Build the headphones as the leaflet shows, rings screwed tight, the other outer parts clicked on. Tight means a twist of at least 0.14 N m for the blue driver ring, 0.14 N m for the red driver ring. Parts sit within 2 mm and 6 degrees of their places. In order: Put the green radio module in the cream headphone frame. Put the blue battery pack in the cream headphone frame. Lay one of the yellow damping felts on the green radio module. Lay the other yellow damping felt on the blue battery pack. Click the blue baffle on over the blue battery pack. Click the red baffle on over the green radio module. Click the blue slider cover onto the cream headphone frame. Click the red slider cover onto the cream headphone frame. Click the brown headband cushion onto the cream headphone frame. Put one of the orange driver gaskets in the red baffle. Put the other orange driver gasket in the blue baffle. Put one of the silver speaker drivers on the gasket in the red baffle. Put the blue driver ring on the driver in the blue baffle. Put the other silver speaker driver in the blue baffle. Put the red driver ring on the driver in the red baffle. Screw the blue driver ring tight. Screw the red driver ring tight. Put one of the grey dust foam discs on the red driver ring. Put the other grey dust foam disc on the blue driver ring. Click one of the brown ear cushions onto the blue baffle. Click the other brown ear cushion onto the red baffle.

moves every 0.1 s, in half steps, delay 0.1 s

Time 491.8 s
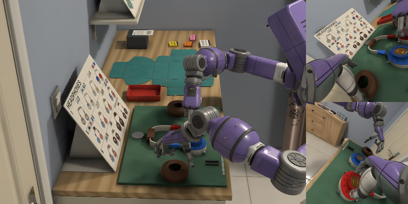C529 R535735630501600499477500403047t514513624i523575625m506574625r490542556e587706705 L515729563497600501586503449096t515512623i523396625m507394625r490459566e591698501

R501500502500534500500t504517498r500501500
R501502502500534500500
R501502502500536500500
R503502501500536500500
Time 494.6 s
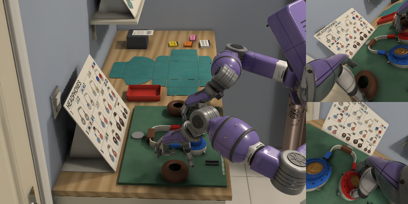C529 R535735631499600499404499529047t514514624i524576626m506575625r490543556e581698697 L515730563497600501586503449096t515512623i523396625m507394625r490459566e591698501

hold
hold
R502500499500506500500
R502500499500510500500
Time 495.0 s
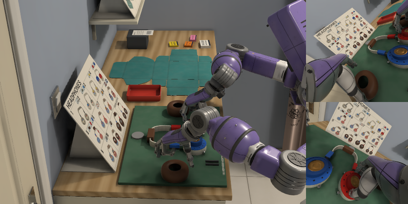C529 R535735631499600498403499526047t516513624i524576626m506575625r490543556e582698697 L515729563497600501586503449096t515512623i523396625m507394625r490459566e591698501

R500500500500510500500
R500500500500510500500
R500500500500512500500
R500500500500512500500
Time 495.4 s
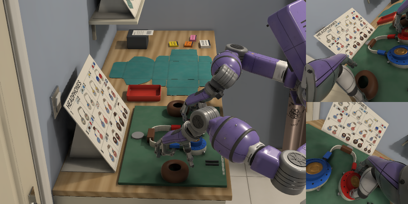C529 R535735631499600498406499533046t514514624i524576626m506575625r490543556e581698696 L515729563497600501586503449096t515512623i523396625m507394625r490459566e591698501

R502500499500510500500
Re498490494
R500500500502506499500t506516498m499491498
hold
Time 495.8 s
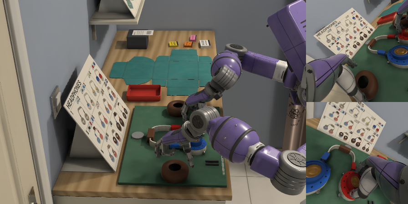C529 R535735631498600498407499538046t513514624i524576626m507575625r490543556e580697695 L515730563497600501586503449096t515512623i523396625m507394625r490459566e591698501

R500500500500504500500
R500500500500504500500e499492498
R500500500500504500500
hold
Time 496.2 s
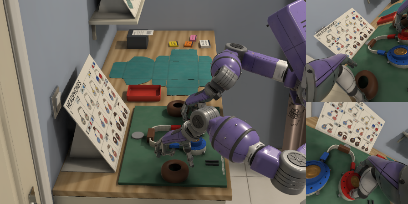C529 R535735631499600499408499540046t514514624i524576626m506575626r490543556e580696694 L515729563497600501586503449096t515512623i523396625m507394625r490459566e591698501

hold
hold
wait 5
R500500500500504500500e501490497
R500500500500506500500
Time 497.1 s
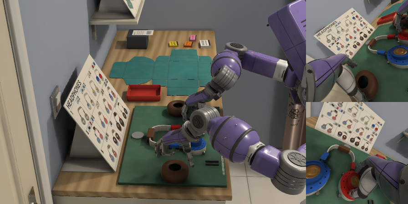C529 R535735631498600499409499540046t515513624i524576626m506574626r490543556e580695694 L515729563497600501586503449096t515512623i523396625m507394625r490459566e591697501

R500500500500508500500e501484496
R500500500500508500500
R500502500500508500500
R500500500500506500500t506517498i499491498e499494496
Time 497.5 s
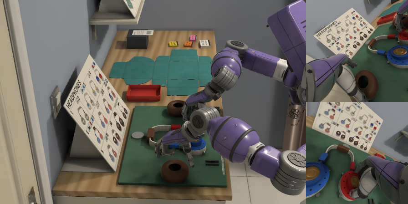C529 R535735631498600499410499544046t514513624i524576626m506575626r490543556e580693693 L515729563497600501586503449096t515512623i523396625m507394625r490459566e591698501

hold
hold
R500500500500502500500
hold
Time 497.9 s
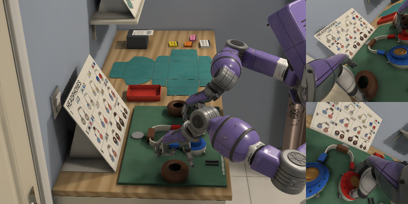C529 R536735631498600499411499546046t515513624i524575625m506574626r490543556e580692692 L515729563497600501586503449096t515512623i523396625m507394625r490459566e591697501

hold
Rt503509499i499495499m500496499
R500500500500502500500t499500500i500500501m500499500
Rt500499500i500501500m500501500
Rt500499500i500502500m500502500
Rt501498500i500502500m500502500
Rt501498500i500503500m500503500
Rt501492500i500509500m500510500r500498504
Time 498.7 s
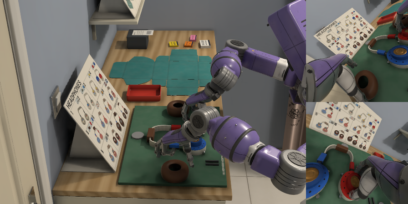C529 R536735631498600499412499547052t514510624i524578626m506577626r490543556e580692692 L515729563497600501586503449096t515512623i523396625m507394625r490459566e591697501

Rt501489500i500514500m500515500r500499505
Ri500513500m500514500r500499505
Rt500496500r500499506
hold
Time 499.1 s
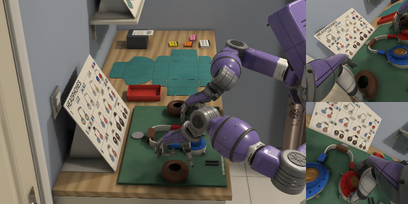C529 R536735631498600499412499547077t515500624i524592626m506592626r490542561e580692692 L515729563497600501586503449096t515512623i523396625m507394625r490459566e591697501

Rr500499504
hold
hold
R500494500
R501482502e504482501
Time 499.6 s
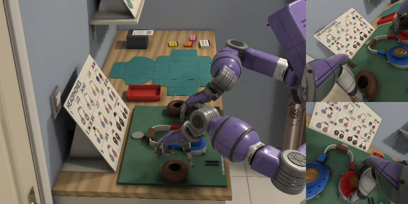C529 R536735631498600499412499547078t515500624i524593626m506594626r490540566e580692692 L515729563497600501586503449096t515512623i523396625m507394625r490459566e591697501

R503470503500498500500e511464503
R504464505500496500500
R508470510500492500500e515476514
R512482517500488500500
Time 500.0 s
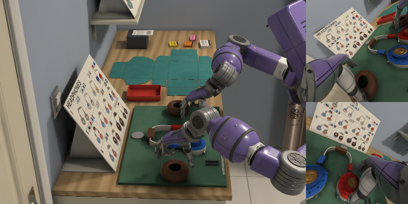C529 R536730631498600499411499546078t515500624i524593626m506594626r490540566e582687693 L515730563498600501586503449096t515512623i523396625m507394625r490459566e591698501

R516496522499482498500
R517500526499480498500
R518500528500478500500
R518502530502476499500
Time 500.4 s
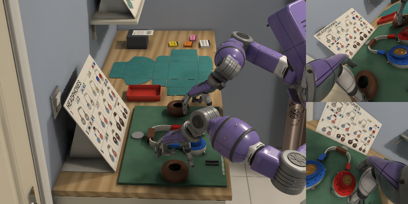C529 R539728635499600498406500535078t515500624i524593626m506594626r490540566e586686699 L515729563497600501586503449096t515512623i523396625m507394625r490459566e591697501

R518502530501476497500
R518500530499476498500
R519502532500474500500
R520502533500474500500
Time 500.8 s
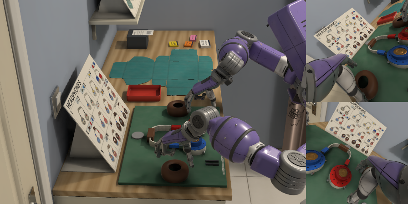C529 R543728642500600499402500519078t515500624i524593626m506594626r490540566e593689709 L515729563497600501586503449096t515512623i523396625m507394625r490459566e591697501

R522506533500474500500
R521512531501476497500
R522518533501476497500
R521518531500476500500
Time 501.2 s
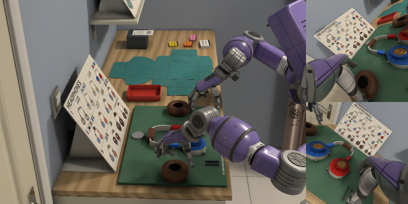C529 R547729648500600500400500500078t515500624i524593626m506594626r490540566e601693718 L515729563497600501586503449096t515512623i523396625m507394625r490459566e591697501

R521518531500476500500
R520516529500478500500
R518516528500480500500
R516514524500482500500
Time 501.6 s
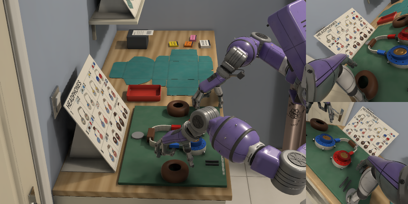C529 R552733655500600500401500483078t515500624i524593626m506594626r490540566e611697725 L515729563497600501586503449096t515512623i523396625m507394625r490459566e591697501

R516514524500484500500
R516512522500484500500
R513510519500486500500
R509508514499490498500
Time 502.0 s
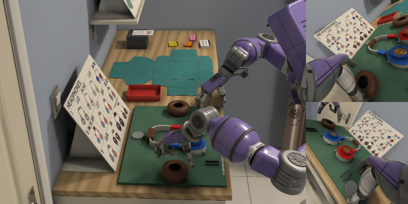C529 R555736660500600500404500471078t515500624i524593626m506594626r490540566e620700729 L515729563497600501586503449096t515512623i523396625m507394625r490459566e591697501

R507506508499492498500
R503504503
hold
hold
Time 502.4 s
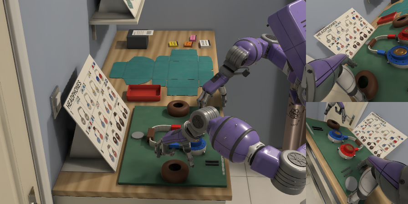C529 R557737661500600500406500465078t515500624i524593626m506594626r490540566e623701731 L515729563497600501586503449096t515512623i523396625m507394625r490459566e591697501

hold
Ri499501500m500499499
Rt500497500i497504500m499485496
Rt500493500i494508500m499464482
Rt500489499i493510498m500457464
Rt500491499i494507498m501466459
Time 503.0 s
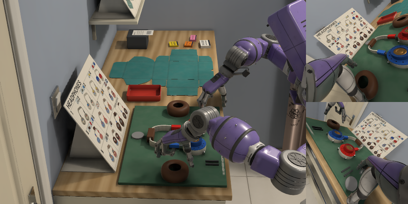C529 R557737662500600500406500465075t515497624i521598626m505577621r490540566e623701731 L515729563497600501586503449096t515512623i523396625m507394625r490459566e591697501

Rt500494499m501485470
hold
Rm500498493
Rm500500495
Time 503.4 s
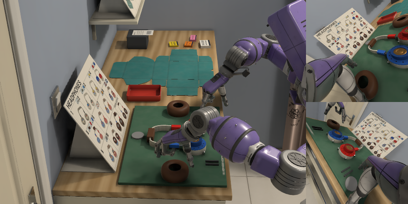C529 R557737661500600500406500465071t515488623i515604624m506544579r490540566e623701731 L515729563497600501586503449096t515512623i523396625m507394625r490459566e591697501

Rt500507502i499494501m500500497
R501502502t500513502i499489501
R501504502t500514501i500488500
R500506500t500511500
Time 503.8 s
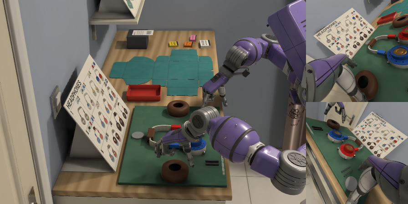C529 R557737662500600500406500465062t515493624i515597626m506544574r490540566e623702731 L515729563497600501586503449096t515512623i523396625m507394625r490459566e591697501

R500508500t500506500i500492491
R499508498i500489484
R500510500t500499497i500492487
R500512500t500504493i500498492
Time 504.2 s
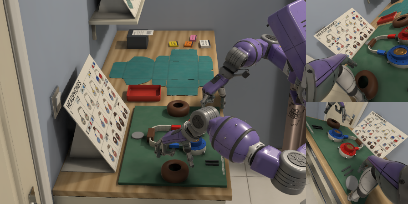C529 R557739662500600500406500465044t515504625i515583618m506544575r490540566e623702731 L515729563497600501586503449096t515512623i523396625m507394625r490459566e591697501

R500512500t501510486i501500497
R500512500501500502500t501510490i500499499
R500512500t500506501i501494498m500500498r500500499
R500512500t499498502i500500499m501500500r500500501
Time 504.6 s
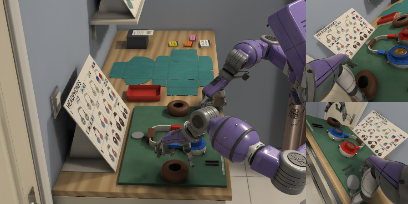C529 R557741662500600500406500465033t516513614i516580609m506544575r490540566e624703731 L515729563497600501586503449096t515512623i523396625m507394625r490459566e591697501

R500512500500498500500t500500495i500501500
R500512500t500499493m500500501r500500501
R500510500t500501493
R499510498
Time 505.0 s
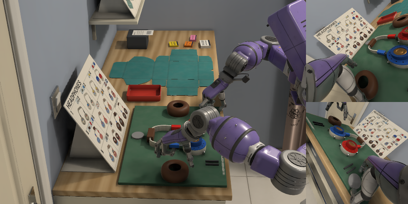C529 R557744662500600500407500464032t516514612i516579609m507544574r490540566e624704731 L515729563497600501586503449096t515512623i523396625m507394625r490459566e591697501

hold
hold
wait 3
R500502500
R500504500
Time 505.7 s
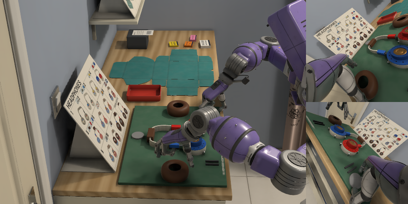C529 R556745661500600500407500464032t516514609i516579609m506544574r490540566e624704731 L515729563497600501586503449096t515512623i523396625m507394625r490459566e591697501

R498508501
R498508501
R498508501502500499500
hold
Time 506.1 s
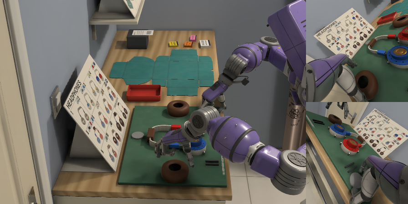C529 R556746661500600500407500464032t516514609i516579609m506544574r490540566e624705731 L515729563497600501586503449096t515512623i523396625m507394625r490459566e591697501

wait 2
R500500500
R500502500
hold
R500502500
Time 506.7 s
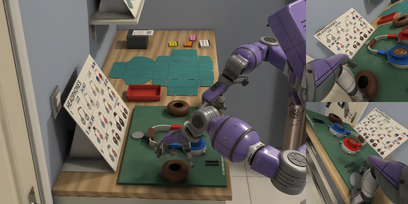C529 R556747661500600501407500464032t516514609i516579609m506544574r490540566e623705731 L515729563497600501586503449096t515512623i523396625m507394625r490459566e591697501

R500502500
R500504500
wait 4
Rt501504498i501496499
Rt501505498i501495499
hold
Rt500504499i500499499
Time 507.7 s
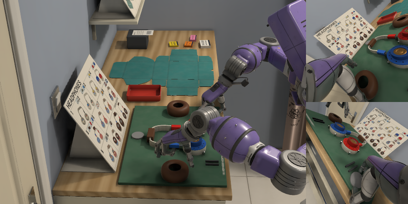C529 R556747661500600501407500464028t516517607i516577608m506544574r490540566e624705731 L515729563497600501586503449096t515512623i523396625m507394625r490459566e591697501

Rt500502500i500497499m500500499r500500499
Rt500504499i500496498m500500497r500500497
hold
R500502500m500500497r500500497
Rm500500497r500500497
Rm500500497
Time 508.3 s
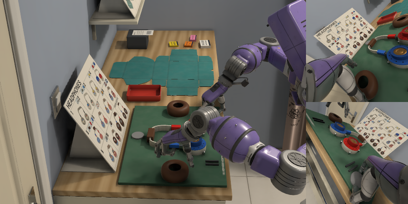C529 R556747661500600501407500464026t516519606i516576607m506544571r490540563e624705731 L515729563497600501586503449096t515512623i523396625m507394625r490459566e591697501

Rm500500497r500500497
R500498500
R500494500m500500497r500501497
R499488498
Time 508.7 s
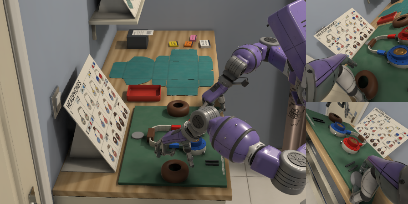C529 R556747661500600501407500464026t516519606i516576607m506544568r490541560e624705731 L515729563497600501586503449096t515512623i523396625m507394625r490459566e591697501

R499484498
R500484500i501496500m500501498r500501499
hold
hold
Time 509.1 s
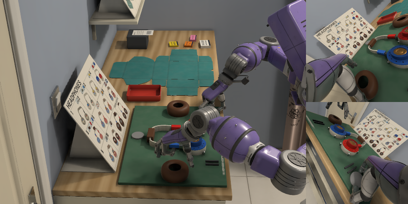C529 R556744661500600501407500464026t516519606i516576607m506544565r490542558e623704731 L515729563497600501586503449096t515512623i523396625m507394625r490459566e591697501

hold
hold
hold
R499488498e496508499 Le498510501
R496474495
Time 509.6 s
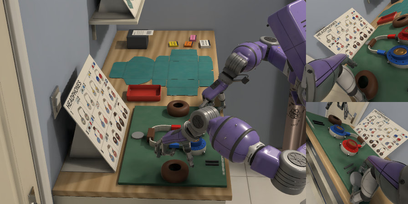C529 R556744661500600501407500464026t516519606i517576608m506545564r490542557e623704731 L515729563497600501586503449096t515512623i523396625m507394625r490459566e591697501

R495462491
R492454488
R483464474
R472472461498500501500
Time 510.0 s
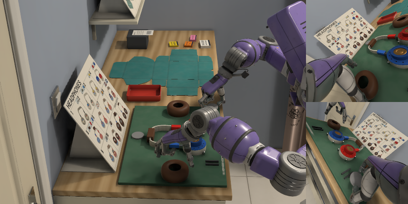C529 R555736659500600501407500464026t516519606i517576608m506545564r490542557e620703730 L515729563497600501586503449096t515512623i523396625m507394625r490459566e591699501

R466484448
R463492445e442484467
R462494443498500501500
R463494445
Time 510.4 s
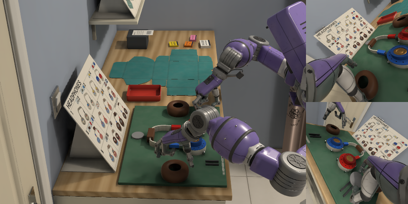C529 R548733649500600500407500464026t516519606i517576608m506545564r490542557e608700724 L515730563497600501586503449096t515512623i523396625m507394625r490459566e590699501

R464494449499500503500
R464496449499500503500
R470502453
R473508458498500501500
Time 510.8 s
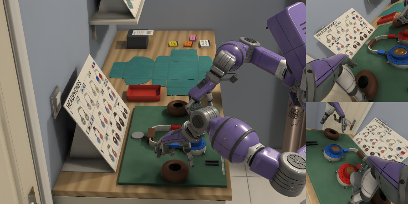C529 R540732638499600499407499464026t516519606i517576608m506545564r490542557e597698715 L515729563497600501586503449096t515512623i523396625m507394625r490459566e590699501

R480514467
R485514475
R493510485
hold
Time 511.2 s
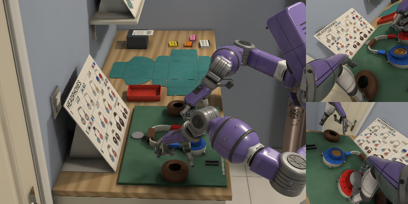C529 R536734631499600498407499464026t516519606i517576608m506545564r490542557e591699709 L515729563497600501586503449096t515512623i523396625m507394625r490459566e590699501

hold
hold
hold
R500500500499500503500
R499500498497500503500
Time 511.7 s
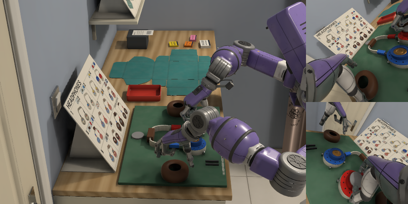C529 R536735631499600498407498464026t516519606i517576608m506545564r490542557e590699709 L515729563497600501586503449096t515512623i523396625m507394625r490459566e590699501

R499500498497500503500
R499502498496500501500
R500502500496500501500
hold
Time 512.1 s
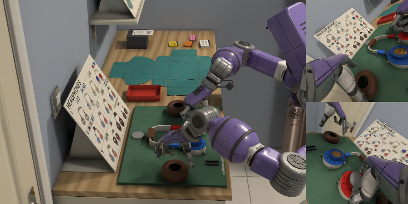C529 R536735631497600496407496464026t516519606i517576608m506545564r490542557e591700710 L515729563497600501586503449096t515512623i523396625m507394625r490459566e590699501

R502502499
hold
R500504500
hold
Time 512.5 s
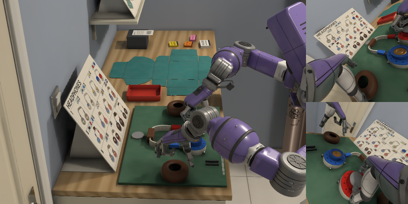C529 R536735631497600495407495464026t516519606i517576608m506545564r490542557e591701710 L515729563497600501586503449096t515512623i523396625m507394625r490459566e590699501

hold
R500502500
R500504500
hold
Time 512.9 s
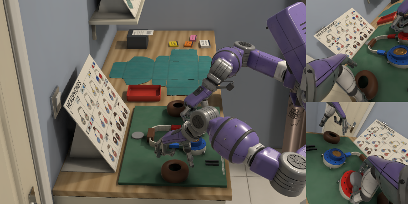C529 R536736631496600495407495464026t516519606i517576608m506545564r490542557e591701710 L515729563497600501586503449096t515512623i523396625m507394625r490459566e590699501

R500502500
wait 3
Rt501501500i500498499
Rt500500501i500499500
Rt499499500i500501500
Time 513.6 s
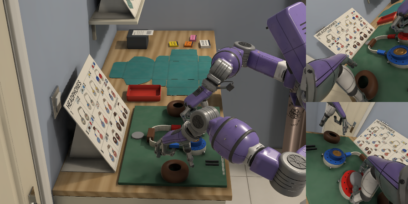C529 R536736631497600495407495464026t516519606i517576608m506545564r490542557e591701710 L515729563497600501586503449096t515512623i523396625m507394625r490459566e590699501

Rt499498500i500502500
Rt500497501i500503500
Rt500496503i500504502
Rt500495503
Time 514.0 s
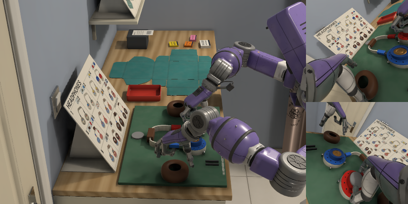C529 R536736631497600495407495464027t516519606i517577608m506545564r490542557e591701710 L515729563497600501586503449096t515512623i523396625m507394625r490459566e590699501

Ri499501502
Rt499494502
hold
Rt499494502
R502504499t500494502
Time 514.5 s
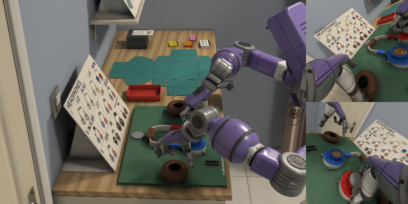C529 R536735631497600495407495464031t515516608i516580610m506545564r490542557e591701710 L515729563497600501586503449096t515512623i523396625m507394625r490459566e590699501

Rt500494502
R503502501
R500496500t500499500m500499503r500499502
R500490500501500497500t500502499m500499506r500499505
R497490499503500495500t500503499m500500506r500498506
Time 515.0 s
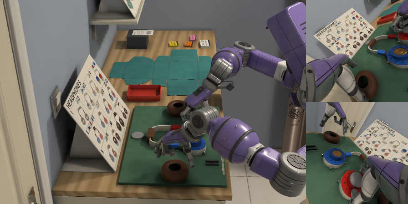C529 R536735631497600495407495464036t515511610i516580610m506544565r490542558e591701710 L515729563497600501586503449096t515512623i523396625m507394625r490459566e590699501

R497490499504500494500m500500506r500499505e492482490
R499492498m500500504r500499504
Rm500500503
Rm500500502
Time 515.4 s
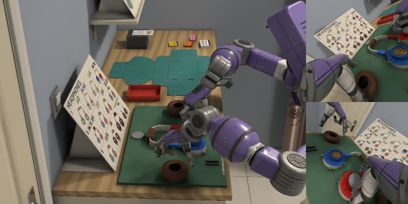C529 R536733630500600497407499464032t515514609i516580610m506544572r490540564e590698709 L515729563497600501586503449096t515512623i523396625m507394625r490459566e591698501

hold
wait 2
R500500500502500499500t501505497i500495497
Rt502511497i501489497
R498502501502500499500t502511498i502489498
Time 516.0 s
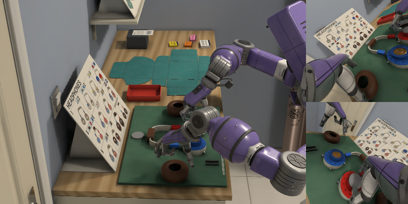C529 R536733630500600498407500464029t516517608i516577609m506544574r490540566e590698708 L515729563497600501586503449096t515512623i523396625m507394625r490459566e591699501

R499502503502500499500t501511500i501490500
R501502502502500499500t501507500i501495500
R500504500502500499500i500495500
R500504500t500503500i500496500
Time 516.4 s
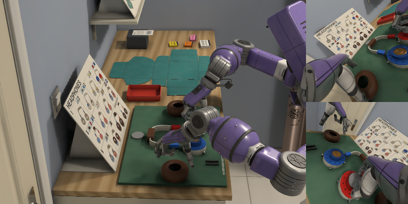C529 R536734631501600499407500464011t517529607i518566608m506544574r490540566e590698708 L515729563497600501586503449096t515512623i523396625m507394625r490459566e591699501

R500504500t499495499i500498499
R501504502t500499499i501495498m500500498r500501499
R500504500t500501500i500499500m500500501r500500501
R500504500i500499501m500500501r500500501
